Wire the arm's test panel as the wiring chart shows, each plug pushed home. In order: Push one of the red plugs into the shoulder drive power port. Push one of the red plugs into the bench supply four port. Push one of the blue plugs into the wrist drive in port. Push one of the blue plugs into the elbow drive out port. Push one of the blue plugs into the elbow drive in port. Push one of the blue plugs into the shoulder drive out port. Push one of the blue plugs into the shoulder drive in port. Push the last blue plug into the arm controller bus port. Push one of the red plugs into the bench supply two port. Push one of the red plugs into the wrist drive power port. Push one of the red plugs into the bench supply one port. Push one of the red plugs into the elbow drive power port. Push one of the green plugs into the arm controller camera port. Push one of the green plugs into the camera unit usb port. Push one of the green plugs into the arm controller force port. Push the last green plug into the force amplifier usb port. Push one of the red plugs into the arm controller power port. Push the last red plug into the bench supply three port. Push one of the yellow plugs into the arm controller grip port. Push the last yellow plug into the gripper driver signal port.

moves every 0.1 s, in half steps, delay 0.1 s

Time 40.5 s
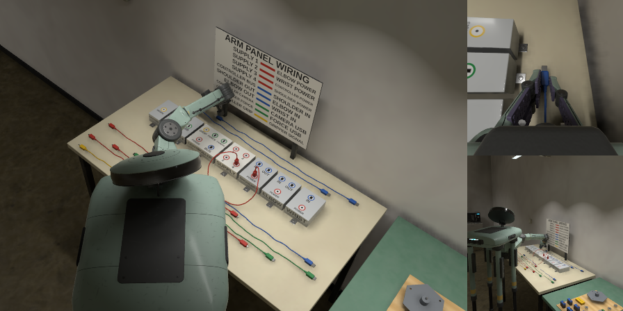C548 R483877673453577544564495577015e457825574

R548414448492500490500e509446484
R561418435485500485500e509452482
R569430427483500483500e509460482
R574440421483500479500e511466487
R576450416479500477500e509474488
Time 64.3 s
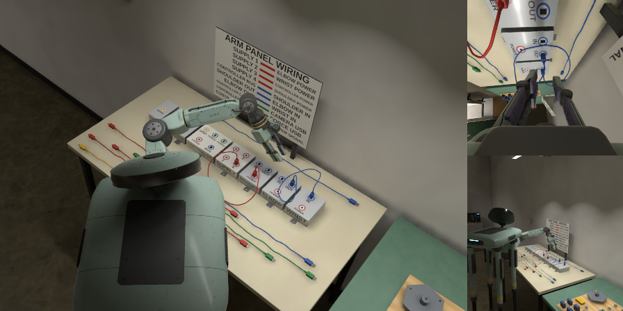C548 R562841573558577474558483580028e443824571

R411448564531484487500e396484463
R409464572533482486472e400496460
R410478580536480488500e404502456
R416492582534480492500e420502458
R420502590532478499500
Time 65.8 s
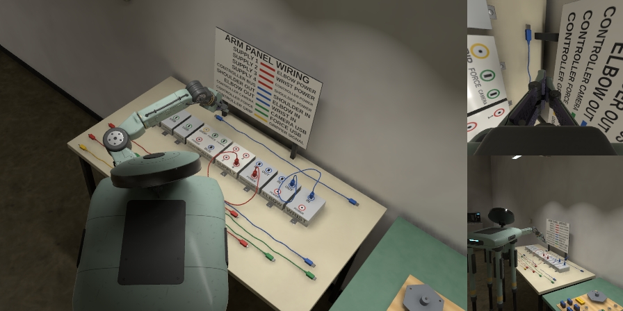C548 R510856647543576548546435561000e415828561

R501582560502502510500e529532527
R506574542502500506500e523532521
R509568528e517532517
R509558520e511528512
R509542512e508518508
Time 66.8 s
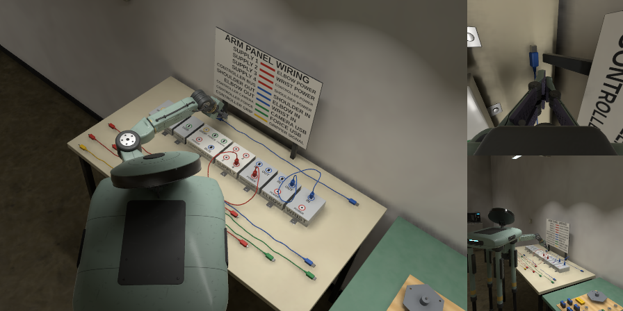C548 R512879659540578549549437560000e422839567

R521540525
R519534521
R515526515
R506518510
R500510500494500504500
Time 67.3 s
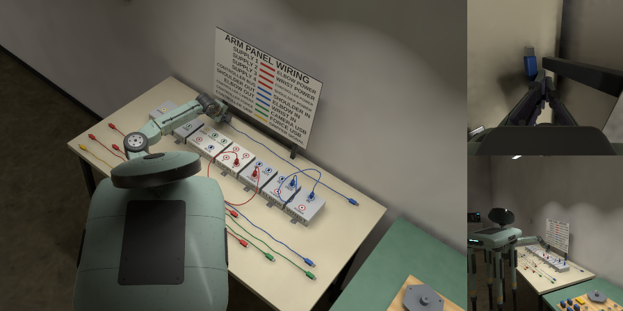C548 R516888664540578549550437560000e428844571

R492504490488500511500
R485504485485500515500
R483504481481500515500e520476505
R481502479479500517500
R481502479479500519500
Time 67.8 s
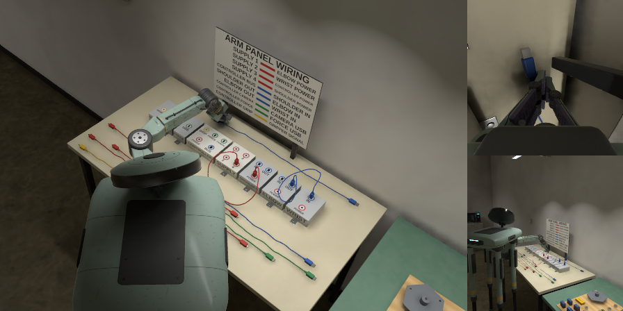C548 R513888660530588536557453568000e433839572

R483504477477500517500
R483504479479498517500
R485504483483500515500
R489504486487500513500
R496498494492500508500
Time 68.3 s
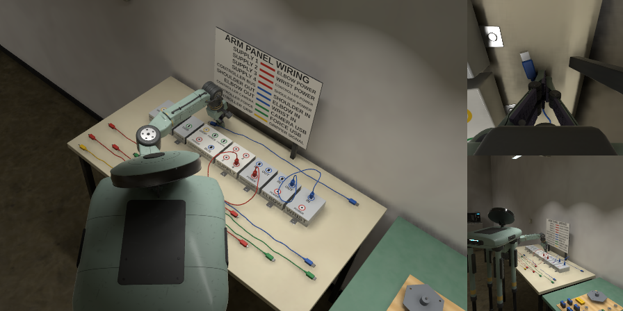C548 R509889655517596520561474574000e440836574

R502490502
R500474502
R496466496
R498476496
R500492500
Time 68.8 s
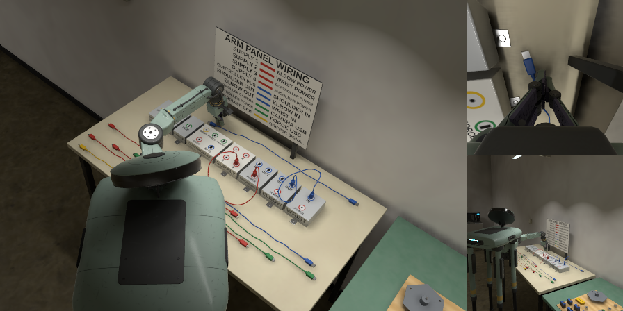C548 R508883655515597519562475575000e442834574

hold
hold
R500472498500500500528e504480496
R498442496e508466494
R491418488e502460490
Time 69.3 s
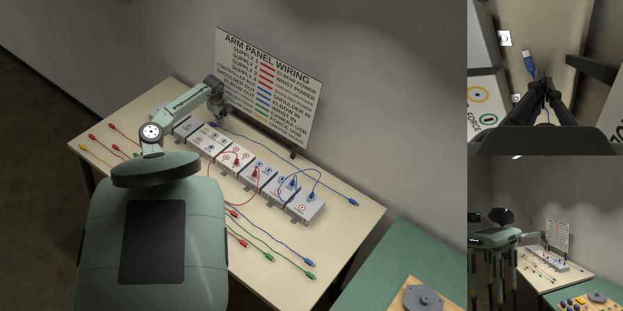C548 R508877654515597519562475575005e442830573

R485408483e495456486
R475398471e483450479
R466398461498500500500e473450473
R464412456e467466477
R462424454e461480478
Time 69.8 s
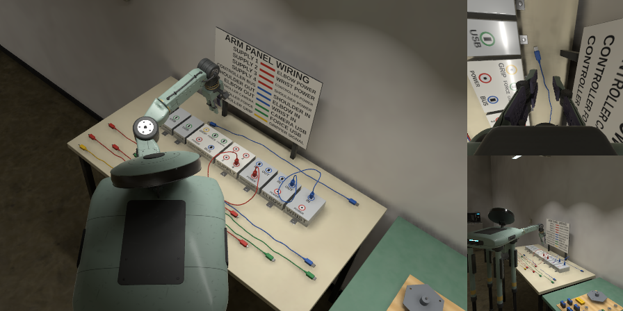C548 R501851646515597519562475575028e437818567

R464440456
R468452461
R481472477
R494492492
hold
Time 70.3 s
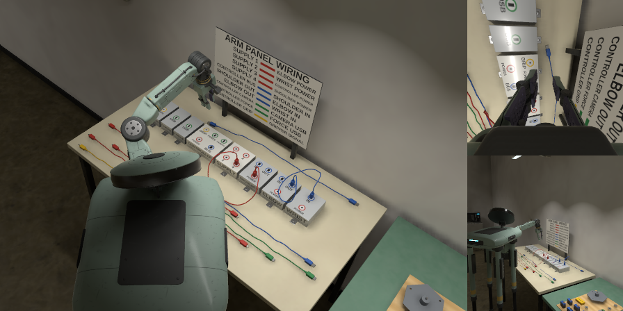C548 R495840638515597519562476575028e430814563

hold
B500501500
B506506500
B514513500
B519517500
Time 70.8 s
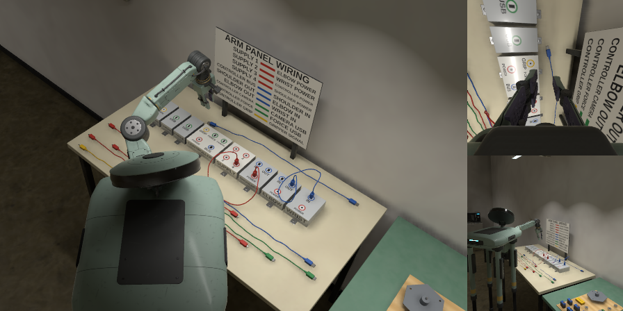C548 R492840640515597519562476575028e428814566

B516514500
hold
hold
hold
hold
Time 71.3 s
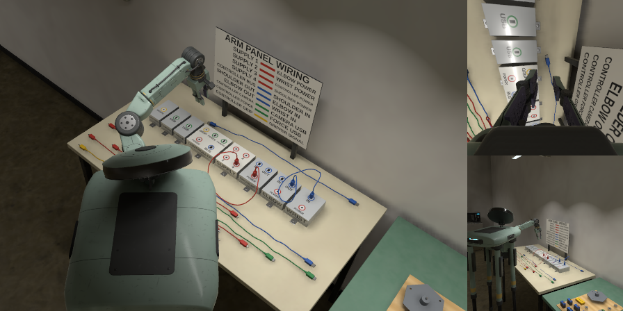C548 R489840644515597519562476575028e424815570

hold
hold
R510522508498498502500
R521550519494494502500
R529570527488486507500
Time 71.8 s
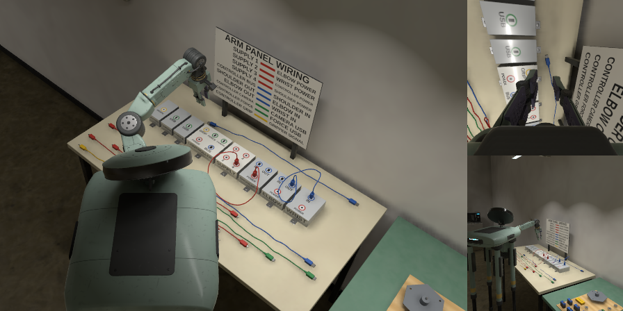C548 R490846646514598517561478576028e426817572

R531580529484482509500
R533586529482478511500e576530533
R529584527482478511500e579530528
R525576521486482511500
R519568517490486508500
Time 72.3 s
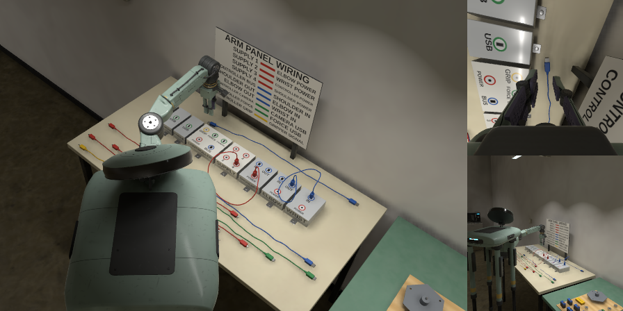C548 R498868653503600502547497588028e446826580

R513554511494492506500
R506542506
R502524502
hold
hold
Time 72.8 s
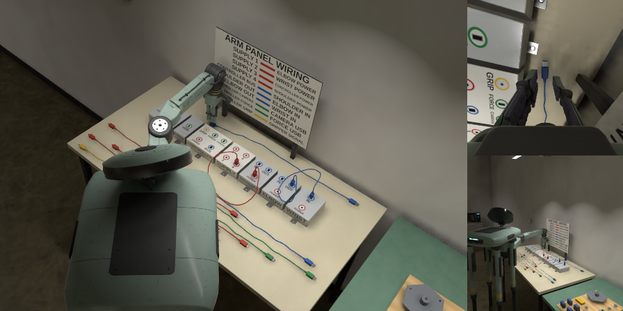C548 R500877655500600500544500590028e450831581

hold
R502520498
R504538496500502500500
R504544498500504500500
R502538500e492512502
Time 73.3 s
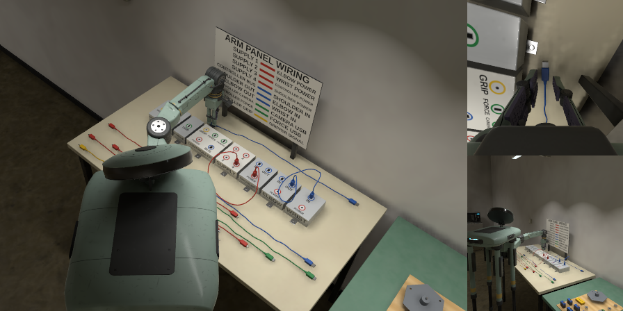C548 R501883654500600500545500589028e448834582

R500530500
R500520500
R500510500
hold
hold
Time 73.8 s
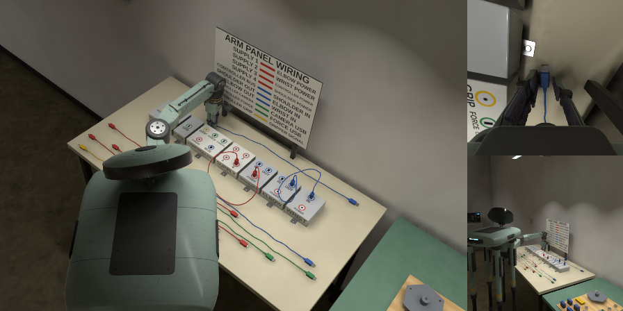C548 R501888654500600500545500589028e447836582

R500500500500500500472
hold
hold
hold
hold
hold
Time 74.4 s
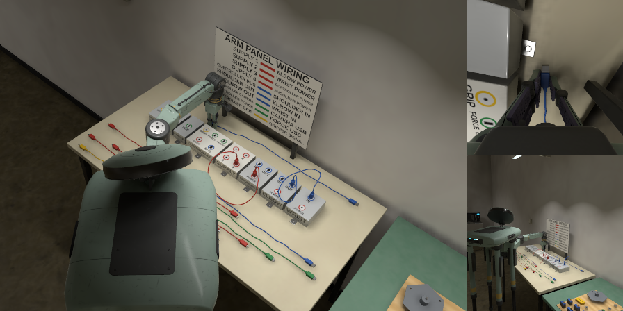C548 R501888654500600500545500589015e447836582

hold
hold
R488486507
R473476517
R455482530502508498500
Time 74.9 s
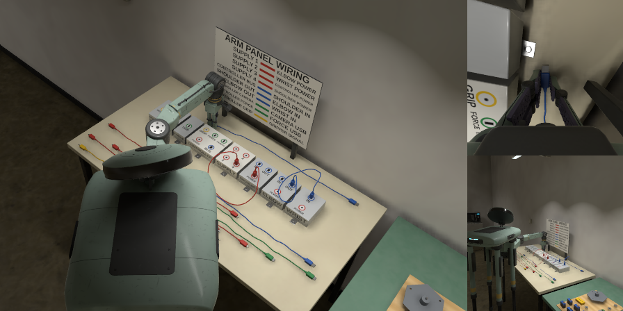C548 R499886655500600500545500589015e447835582

R444494541504516498500
R438502545508520496500
R438504545510522496500
R442504543508520496500
R454506536506516496500
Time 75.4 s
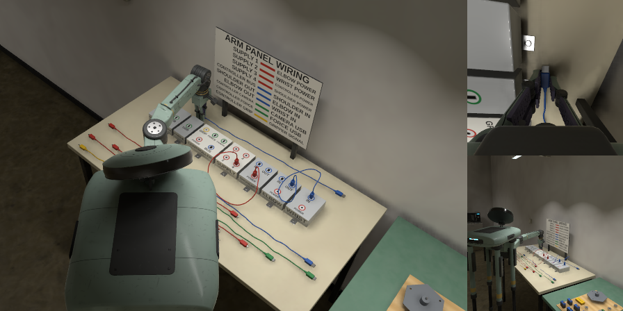C548 R483885667504600505559494580015e444837582

R467510526
R477514517
R488510509
R496504504500502502513
hold
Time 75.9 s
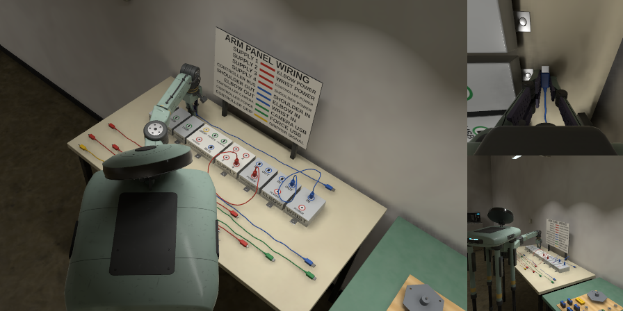C548 R477888672506600506563491577015e446839583

hold
hold
hold
hold
R502482498511498518500e482474491
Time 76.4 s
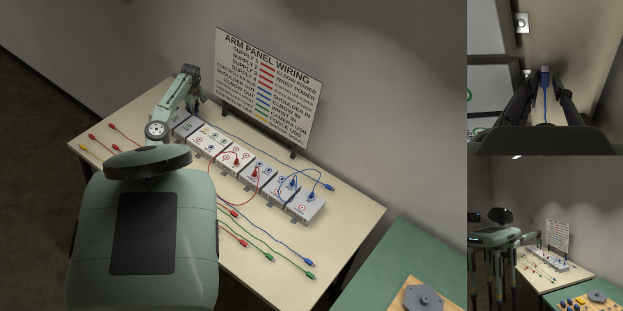C548 R477888672505600506564492577027e446839583

R506466496524498535500
R508462494530498543500
R508466494530498547500
R508472496528498545500
R508472496528498543500
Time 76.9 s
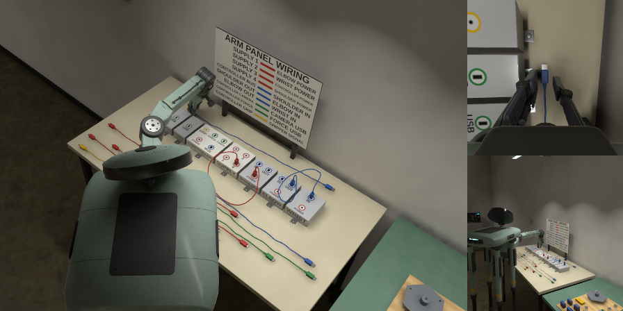C548 R478880671471591529564496576028e443828580

R506474498522496535500
R504480500515498525500e526480497
R502488500509500514500
hold
hold
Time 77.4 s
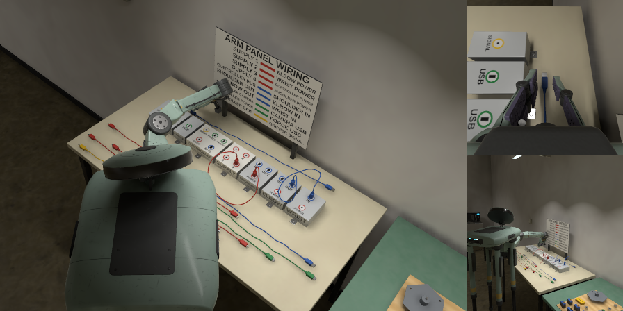C548 R479874670451576541564500577028e448823579

hold
R502522498
R502542498
R500548500
R500540500
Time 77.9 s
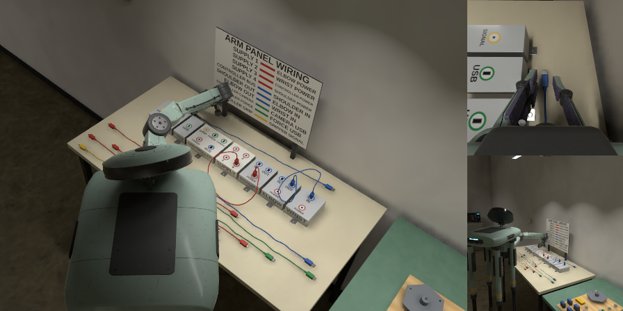C548 R479881670451577541564500577028e447827580

R500532498
R500522500
hold
hold
R500504500498502500472
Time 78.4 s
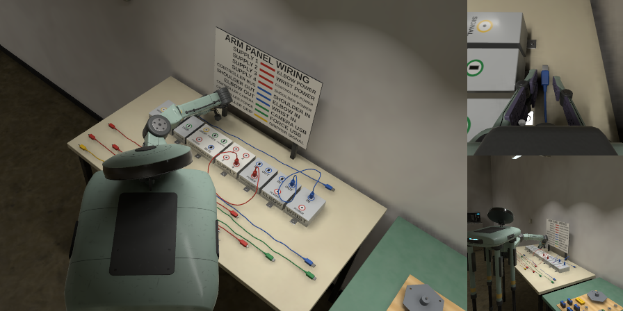C548 R479886670450576541564500577028e446829581

hold
R500504500500500500500
Re504492498
hold
hold
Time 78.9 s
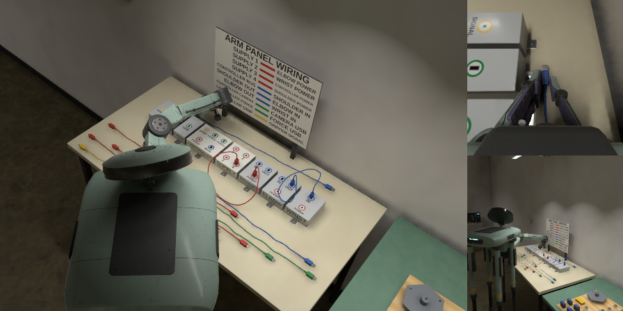C548 R479886670450576541564500577015e447828580

hold
hold
R504476498
R508444496
R515418485498500496500
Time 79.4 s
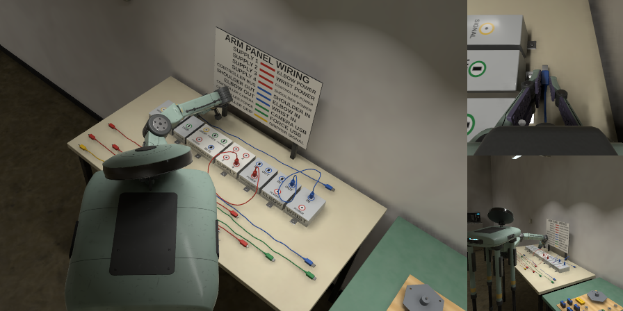C548 R480880669451576541564500577015e447826580

R527412471496500494500
R538410456489500488500e511452483
R552414446483498481500e517454483
R559422435479498477500
R567432429477500475500
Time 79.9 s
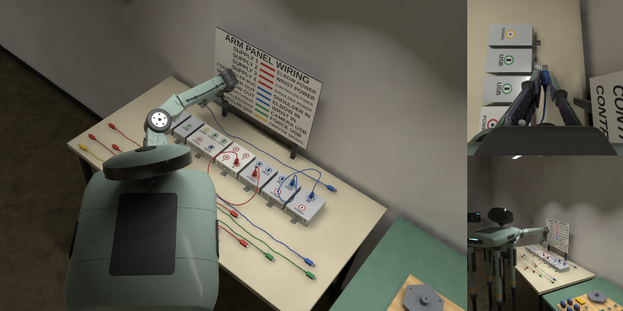C548 R491857657462587532564500577015e449815576

R571446425477500471500
R573452423475500469500
R572460421470500467500e514490495
R574466419470500465500e510494500
R578470418470498465500e506504502
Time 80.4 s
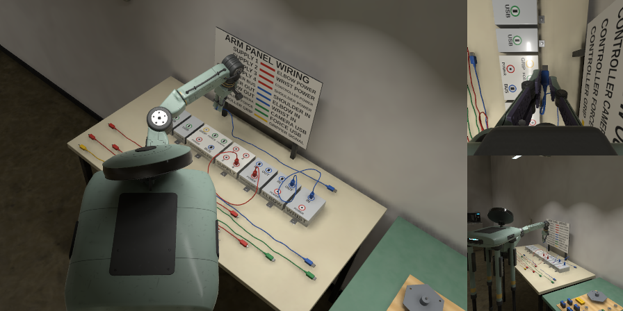C548 R511844636489599510564499577015e452811574

R578476418468500463500e502512506
R578482416466500463500e496520508
R578486416468500463500e493526512
R578492416468500463500e489534515
R578496416468500463500e487540517
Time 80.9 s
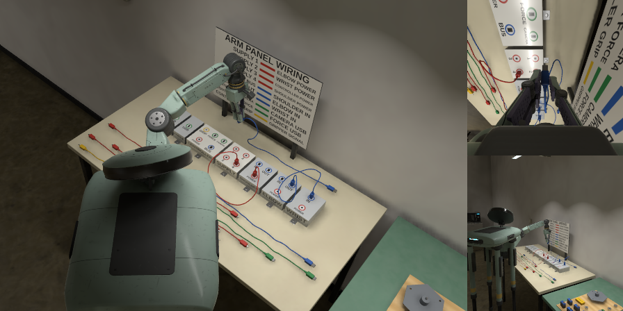C548 R532839613522596483564499577015e451816576

R580500414470500465500
R580506414470500465500
R580512416472500467500
R580518414473498469500e495560516
R580526414475498473500e499560514
